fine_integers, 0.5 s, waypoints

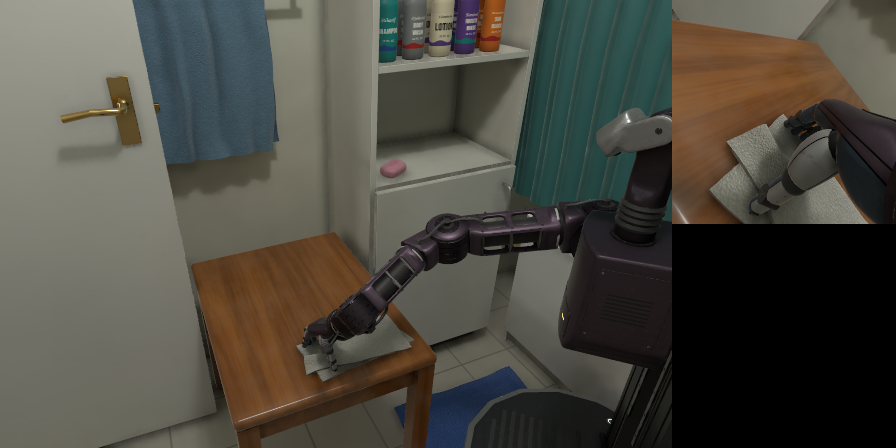R 588 116 517, 4 0 -100, 90 -43 4, 81, tips 13 -7 104, 18 88 105, 3 88 105, -11 86 102, -24 85 87. Camera 239 829 1299, 34 -80 -49, -92 -38 -2
58833,11636,51731,26316,16689,493,8060,1280,-734,10424,1779,8813,10458,320,8750,10528,-1075,8628,10204,-2352,8502,8739

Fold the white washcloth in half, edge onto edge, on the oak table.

60100,11004,51546,26320,16692,497,6238,1273,721,10667,1775,8105,10595,320,8452,10527,-1075,8228,10204,-2352,8302,8839
